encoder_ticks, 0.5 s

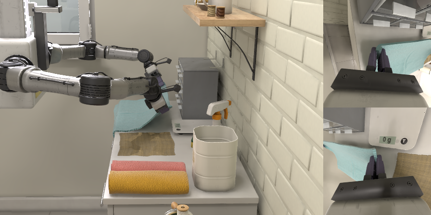R joints 90 34 -99 96 78 -38 59, 617 -53 922, 42 55 -73, 28 -84 -47, 3. L joints 77 65 -80 85 104 -52 5, 617 411 915, 46 -43 -78, -21 -90 37, 8. Torso joints 247. Base. Camera 538 -1895 1481, 4 96 -29, 100 -3 1
3073,2434,918,3143,2939,1613,2714,3,2923,2791,1134,3012,3228,1451,2108,8,247,0,0,2048

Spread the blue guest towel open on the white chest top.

3013,2376,932,2988,3060,1598,2570,18,2884,2688,1135,2841,3255,1413,2041,7,247,0,0,2048
